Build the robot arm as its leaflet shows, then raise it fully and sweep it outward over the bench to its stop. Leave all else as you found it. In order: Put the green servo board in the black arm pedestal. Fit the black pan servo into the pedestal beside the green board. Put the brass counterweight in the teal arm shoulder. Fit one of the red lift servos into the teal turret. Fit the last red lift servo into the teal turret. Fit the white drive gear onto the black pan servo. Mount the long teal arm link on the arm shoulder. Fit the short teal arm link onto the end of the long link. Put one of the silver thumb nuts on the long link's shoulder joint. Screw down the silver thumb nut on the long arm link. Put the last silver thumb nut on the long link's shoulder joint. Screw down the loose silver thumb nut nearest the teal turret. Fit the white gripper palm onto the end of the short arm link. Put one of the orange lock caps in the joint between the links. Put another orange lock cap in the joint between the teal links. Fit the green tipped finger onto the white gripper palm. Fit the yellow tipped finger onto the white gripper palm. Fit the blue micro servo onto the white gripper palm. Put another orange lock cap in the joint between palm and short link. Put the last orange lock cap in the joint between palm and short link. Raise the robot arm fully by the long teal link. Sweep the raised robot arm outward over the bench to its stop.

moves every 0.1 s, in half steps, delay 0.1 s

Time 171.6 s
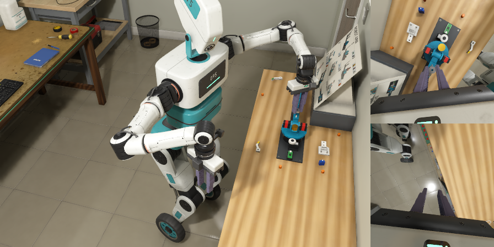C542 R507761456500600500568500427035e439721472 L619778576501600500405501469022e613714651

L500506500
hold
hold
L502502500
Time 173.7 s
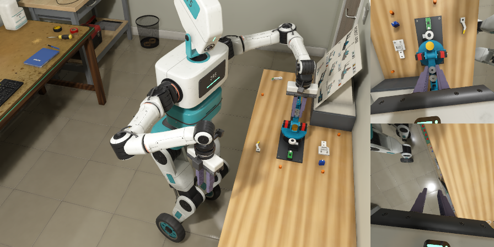C542 R507761456500600500568500427035e439721472 L619784576500600500406500533022e614717651

L500506500500582500500
L500504500500560500500
L502504500500534500500
hold
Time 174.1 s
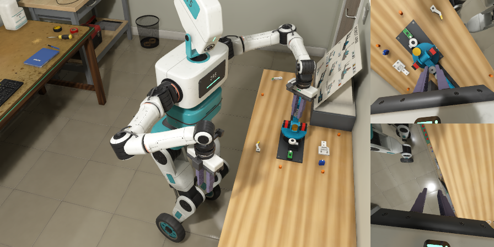C542 R507761456500600500568500427035e439721472 L619784576500600500436500577022e614719651

hold
L502504500500500500515
L502504500500500500509
hold
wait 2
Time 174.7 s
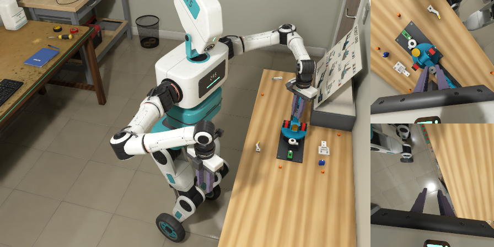C542 R507761456500600500568500427035e439721472 L619784576500600500438500578026e614719651

L500502500
hold
L500490500
L500482500
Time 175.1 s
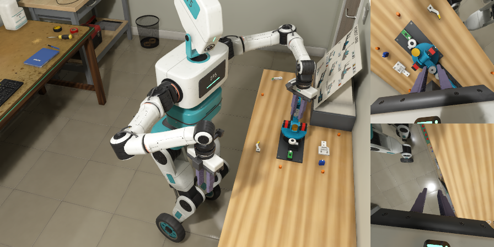C542 R507761456500600500568500427035e439721472 L619784576500600500438500578031e614719651

L500480500
L500484502
hold
L500498500
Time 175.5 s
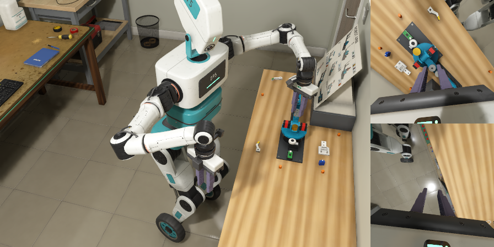C542 R507761456500600500568500427035e439721472 L619780576500600500438500579031e613718651

hold
hold
L500500500500470500469
L500500500500436500500e498488500
L500500500500412500500
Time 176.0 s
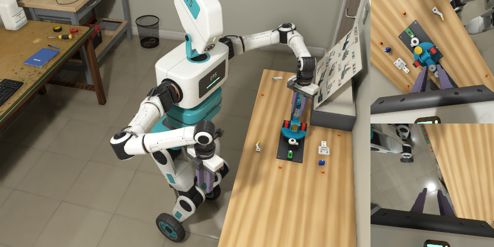C542 R507761456500600500568500427035e439721472 L619780576500600500426500568031e613718651

L500498500500398500500
L500500500500392500500
L500502500500390500500
L500500500500388500500e498490500
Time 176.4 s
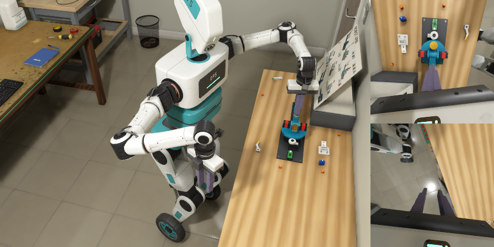C542 R507761456500600500568500427035e439721472 L619780576500600500400500498000e613716651

L500500500500388500500
L500498500500390500500
L500500500500390500500
L500500500500388500500e498490500
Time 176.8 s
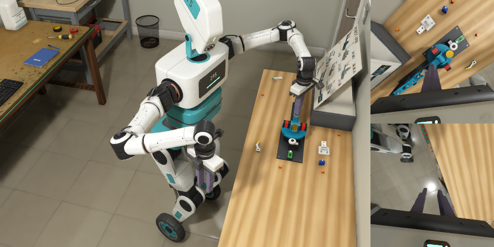C542 R507761456500600500568500427035e439721472 L619780576500600500435500424000e613714651

L500500500500388500500
L500500500500390500500
L500500500500390500500e498490498
L500500500500388500500
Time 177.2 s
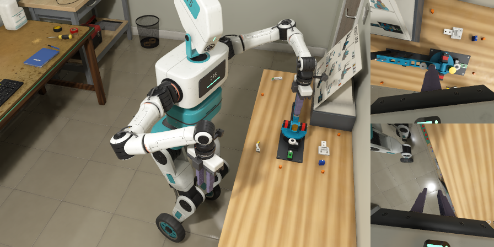C542 R507761456500600500568500427035e439721472 L619780576500600500514500401000e613713651

L500500498500388500500
L500500500500390500500
L500500500500394500500e496484498
L500500500500412500500
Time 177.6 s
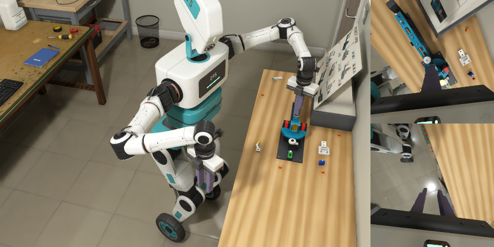C542 R507761456500600500568500427035e439721472 L619780576500600500583500444000e612711651

L500500500500436500500
L500506500500466500500
L500510500
L500510502
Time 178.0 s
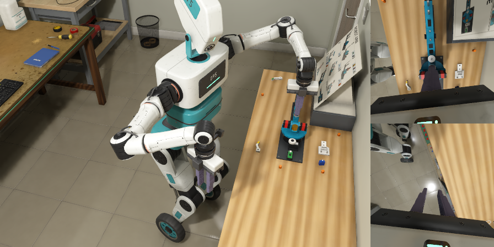C542 R507761456500600500568500427035e439721472 L619781576500600500598500480000e612709651

L500508502
L500510502
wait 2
L500510502500530500500
L500510502500562500500
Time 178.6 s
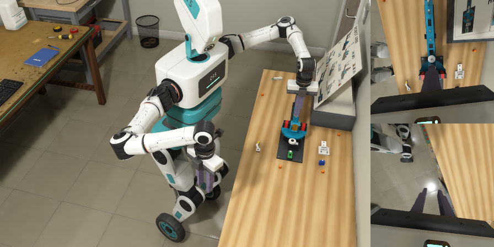C542 R507761456500600500568499427035e439721472 L619781576501600500598499480000e612709651

L500510500502588500500
L500510500502604500500
L500510500500610500500
L500510500500612502500e502508502
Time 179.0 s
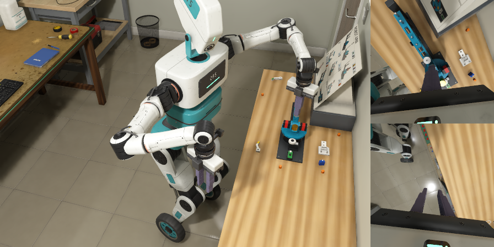C542 R507761456500600500568500427035e439721472 L619781576501600500570500428000e612711651

L500510500500612500500e502508500
L502510500500612500500e502510500
L502510500500612500500e502512502
L502510500500612500500e502510502
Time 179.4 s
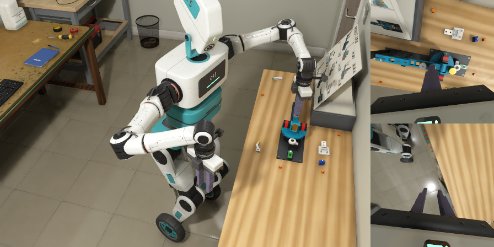C542 R507761456500600500568500427035e439721472 L619781576500600500495500400000e613713651

L502510500500612500500e502510502
L502510500500612500500e502510500
L500508500500612500500e502512500
L500508500500610500500e502512500
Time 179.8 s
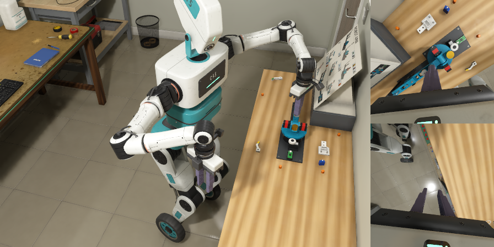C542 R507761456500600500568499427035e439721472 L619781576500600500422500437000e613714651

L500510500500610502500e502512502
L500510500500612502500e502510500
L500510500500612500500e502510498
L502508500500612500500e502510498
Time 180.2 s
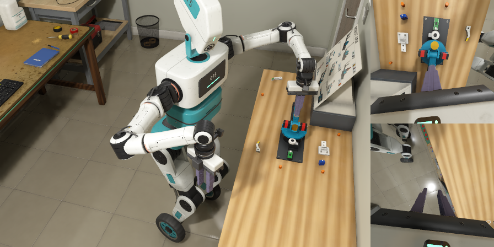C542 R507761456500600500568499427035e439721472 L619781576500600500401500514000e613716651

L502508500500612502500e502510498
L500508500500612500500e502508498
L500508500500612500500e502508498
L500508500500612500500e500506502
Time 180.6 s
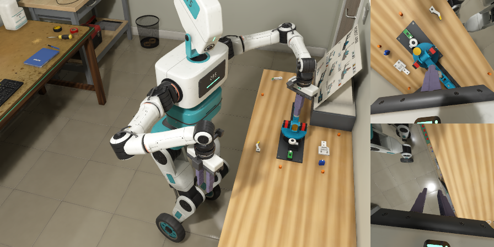C542 R507761456500600500568500427035e439721472 L619781576500600500444500583000e613717651

L500508500500610500500
L502510500502610500500
L502510500502612500500
L502510500500612500500
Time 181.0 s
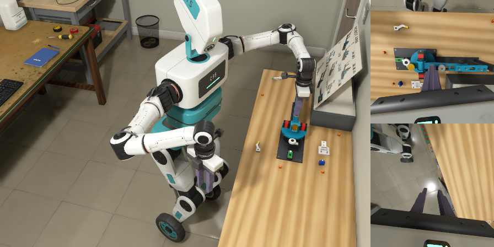C542 R507761456500600500568500427035e439721472 L619781576500600500522500597000e614718651

L502510500500612500500e500504502
L502508500500608500500
L502508500500588500500
L502508500500564500500
